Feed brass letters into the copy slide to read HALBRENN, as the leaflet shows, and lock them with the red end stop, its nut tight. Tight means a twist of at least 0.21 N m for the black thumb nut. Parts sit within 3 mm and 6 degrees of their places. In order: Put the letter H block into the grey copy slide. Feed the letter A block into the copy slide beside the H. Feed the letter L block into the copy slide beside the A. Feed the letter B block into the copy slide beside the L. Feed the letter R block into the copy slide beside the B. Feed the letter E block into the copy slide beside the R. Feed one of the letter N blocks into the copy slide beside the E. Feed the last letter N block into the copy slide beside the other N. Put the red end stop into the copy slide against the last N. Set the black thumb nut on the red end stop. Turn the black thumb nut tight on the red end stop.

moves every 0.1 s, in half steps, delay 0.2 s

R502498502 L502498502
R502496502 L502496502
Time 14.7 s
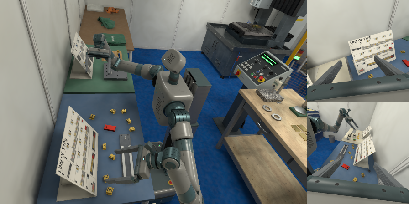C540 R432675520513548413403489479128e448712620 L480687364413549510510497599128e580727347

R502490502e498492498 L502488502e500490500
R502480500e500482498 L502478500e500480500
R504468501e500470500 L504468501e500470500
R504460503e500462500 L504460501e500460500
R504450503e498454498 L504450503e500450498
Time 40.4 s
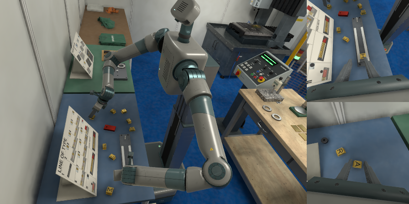C540 R422754500455589510521500598046e447680577 L495740385491587549598500519046e580650343

hold
hold
hold
R502498502500500500472
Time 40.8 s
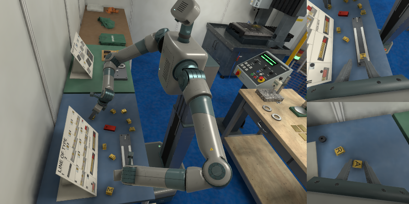C540 R422756500455589510521500598046e448680577 L495740385491587549598500519046e580650343

hold
hold
R502498502
R504482501500496500500
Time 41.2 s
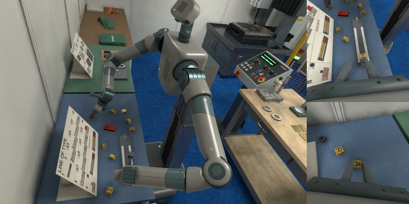C540 R422756500455589510521500598029e448680577 L495740385491587549598500519046e580650343

R509452496500492500500
R519434485500482500500
R536438472500470500500e478468496
R546458462500460500500
R553476457500456500500
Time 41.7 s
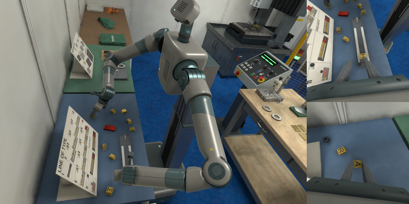C540 R424749499455589507515500599029e445677578 L494740385491587549598500519046e580650343

R554486455500454500500
R555492456500454500500
R554496455500452500500
R554496455500452500500
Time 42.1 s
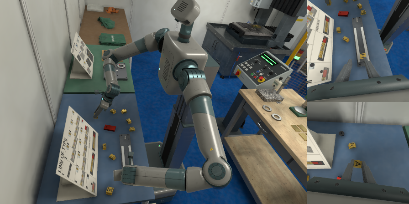C540 R432745491454589495488499599029e444674576 L495740385491587549598500519046e580650343

R555496456498452500500e491488486
R555496456498454500500e489486484
R557498456500454498500
R557498456500454498500
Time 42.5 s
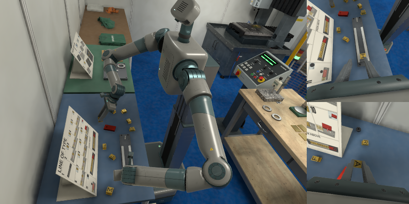C540 R442745483457589482460499592029e442673574 L495740385491587549598500519046e580650343

R557496456500452500500
R559496459498452500500
R559496459498452500500e489482475
R559496459500454500500
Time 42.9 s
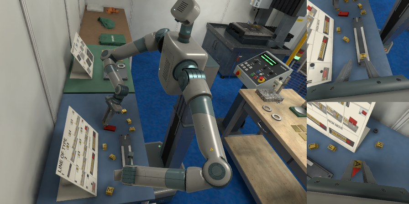C540 R451745475464589471436499577029e441671570 L495740385491587549598500519046e580650343

R557496458500454500500
R559498459500454500500
R559496459500454500500
R559496460500452500500e485474460
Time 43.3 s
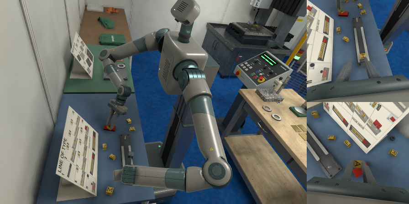C540 R461744467474589462417499556029e439669565 L495740385491587549598500519046e580650343

R559496460500452498500e484468458
R559496460500452498500e486468455
R559496460500454498500e489470451
R561496461498454500500e490470447
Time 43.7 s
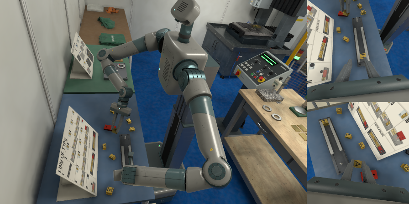C540 R471744460486589457405499530029e437664558 L495740385491587549598500519046e580650343

R559498460498454500500
R560500463500454500500
R556508466500456500500
R548524473500464500500
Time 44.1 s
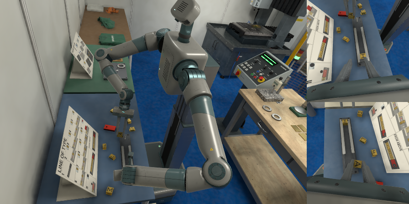C540 R482744452498589454400500503029e436659548 L495740385491587549598500519046e580650343

R532528482498474500500e505496462
R518520493
hold
hold
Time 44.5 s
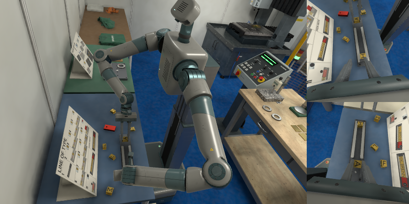C540 R489748447508589455402500482029e436658541 L495740385491587549598500519046e580650343

R502498502500500500500
hold
hold
R502508502
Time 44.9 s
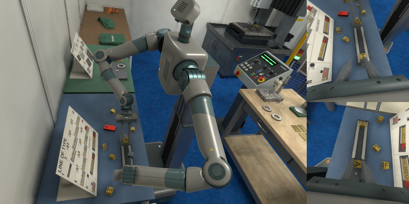C540 R489749447509589455402500481029e436658541 L495740385491587549598500519046e580650343

R502518502
R501524504
R502522502
R500516502
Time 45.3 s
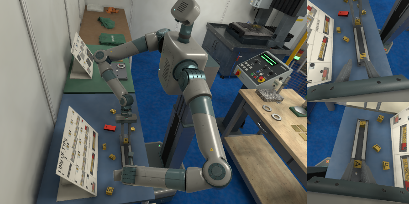C540 R490751447509589455402500481029e437660541 L495740385491587549598500519046e580650343

R502510500
R503504494
R504500489
R506500479
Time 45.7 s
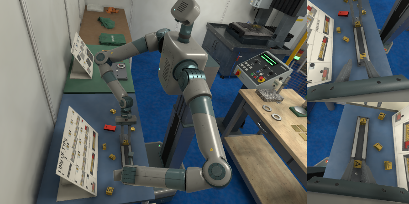C540 R489754447509589455402500481029e438662541 L495740385491587549598500519046e580650343

R508500467e510498461
R512500449e513496445
R516500430e520498429
R520500406e530500410
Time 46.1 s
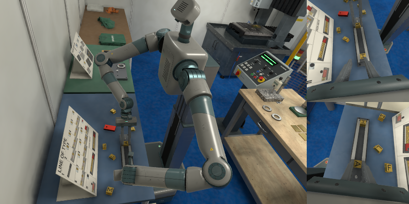C540 R490754443509589455402500481029e439662536 L495740385491587549598500519046e580650343

R524500387e541502396
R526500375e550500388
R527500371e556500389
R525500381e558502399
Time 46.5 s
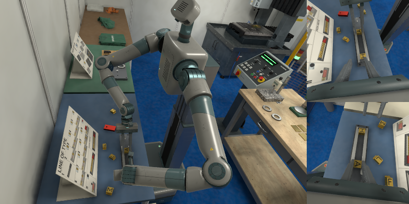C540 R493754426509589455402500481029e445661519 L495740385491587549598500519046e579650343

R522500396e558518422
R517500422e550530451
R513500445e539528467
R508500467
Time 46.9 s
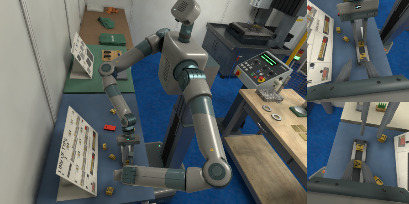C540 R498754405509589455402500481029e455663504 L495740385491587549598500519046e579650343

R506500481
R504500491
hold
R502498498
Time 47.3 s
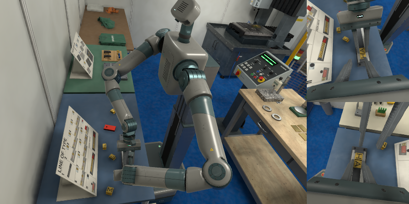C540 R499754399509589455402500481029e458665501 L495740385491587549598500519046e579650343

R502498498500500500517
hold
hold
R502498502
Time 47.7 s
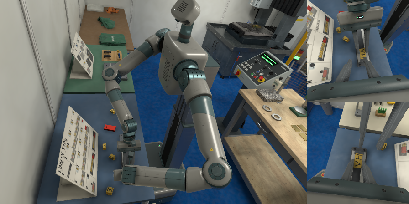C540 R499754399509589455402500481047e458664500 L495740385491587549598500519046e579650343

hold
hold
hold
R495470507498504500500
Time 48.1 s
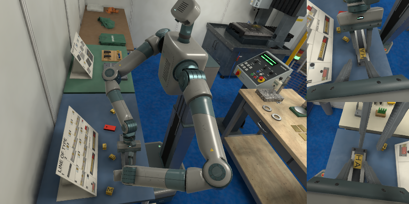C540 R499754398509589455402500481046e458665501 L495740385491587549598500519046e580650343

R485446513498512500500
R468442526498524500500
R454462540498534500500
R444482546498542502500
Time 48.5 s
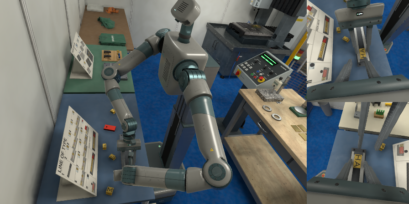C540 R497749400507589454401500485046e455662503 L495740385491587549598500519046e579650343

R440494547498544502500
R440502547498546502500
R442506548496546501500
R441506550496546501500e492526543
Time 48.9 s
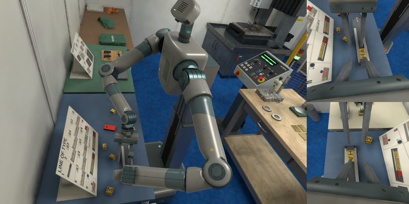C540 R488745407495588453400500509046e451666512 L494740385491587549598500519046e579650343

R441506550498544502500e494524542
R442504546498542502500e495520536
R451504541498536502500
R468502528498524502500
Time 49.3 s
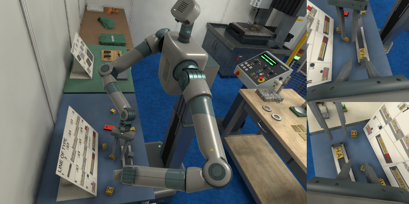C540 R477747415482587454407500536046e450671520 L495740385491587549598500519046e580650343

R487500516
R497498506500504500500
hold
hold
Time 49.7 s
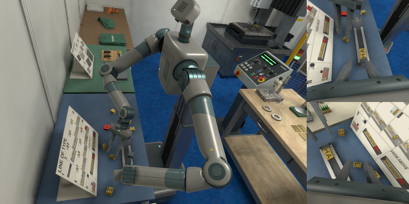C540 R472747419476587456412500548046e449673523 L495740385491587549598500519046e580650343

R502514502
R500530502
R500540502
R500540502
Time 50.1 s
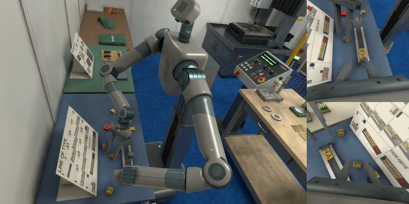C540 R471749419476587457413500549046e450674523 L495740385491587549598500519046e580650343

R502530502
R502520502
R502510502
hold
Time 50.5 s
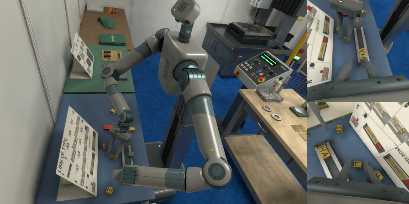C540 R471755419476587457413500548046e452677524 L495740385491587549598500519046e579650343

hold
hold
R502498502500500500472
hold
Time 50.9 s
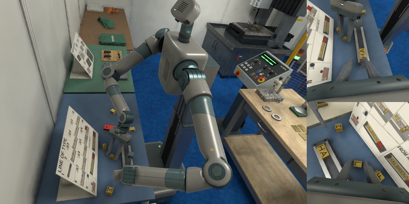C540 R471757419476587457413500548046e453677524 L495740385491587549598500519046e579650343

hold
hold
R503480505500498502500
R508450512500494502500e477468502
R515432525500484500500
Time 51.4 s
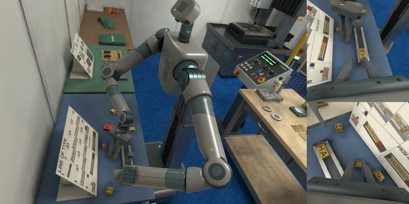C540 R471757419476587457413500548029e452677524 L495740385491587549598500519046e579650343

R528436542500470500500
R538456556500458500500
R543474563500454500500
R544486566500452500500
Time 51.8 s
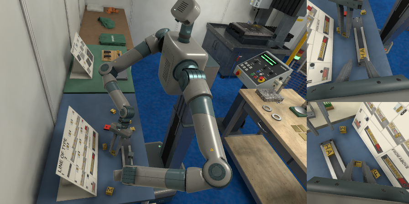C540 R474747424481587454407500538029e445670529 L495740385491587549598500519046e579650343

R546492566500452498500e466460546
R546496568502452498500e468456541
R546500568502452498500e470456537
R543510563500456500500e477466532
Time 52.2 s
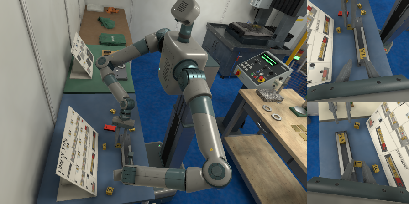C540 R482744435494587450401499510029e439663538 L495740385491587549598500519046e580650343

R534526554500462500500e484480528
R525530539500474500500e493492515
R514520523e497496506
R506506509500494500500e498496500
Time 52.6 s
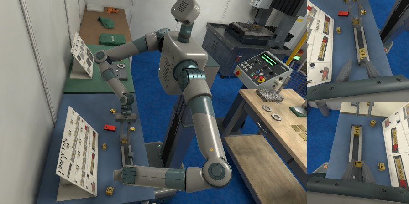C540 R489747445507587451401499485029e437660543 L495740385491587549598500519046e580650343

Re498496500
hold
hold
R502508502
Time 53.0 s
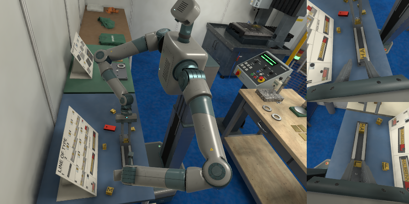C540 R489749446509587451402500481029e436660543 L495740385491587549598500519046e580650343

R502518502
R502524502
R502522500
R502516500
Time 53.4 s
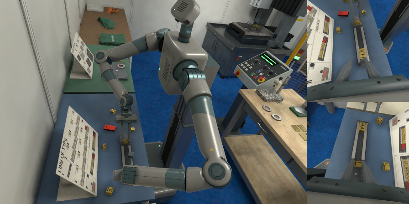C540 R489752446509587451402500481029e437662543 L495740385491587549598500519046e580650343

R502510498
R503504494
R504500491
R505500483
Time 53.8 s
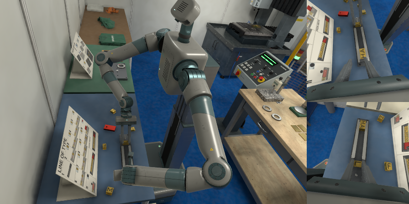C540 R490754446509587451402500481029e438663543 L495740385491587549598500519046e580650343

R505500473e507498467
R508500457e509496453
R513500441e514498438
R517500422e523500423
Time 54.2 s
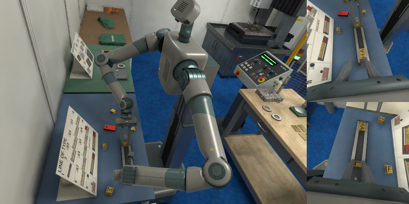C540 R490754441509587451402500481029e439663538 L495740385491587549598500519046e580650343

R520500406e529500412
R523500394e538500401
R523500392e544502401
R521498400e544500411
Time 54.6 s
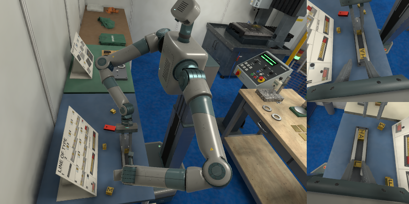C540 R494754426510587452402500480029e444663524 L495740385491587549598500519046e579650343

R519498412e542500423
R515498434e534500441
R511498453
R508498471
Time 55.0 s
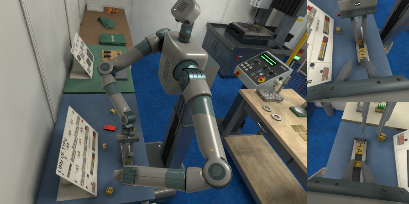C540 R497754410509587452402500480029e450662510 L495740385491587549598500519046e579650343

R505498483
R504498491
hold
hold
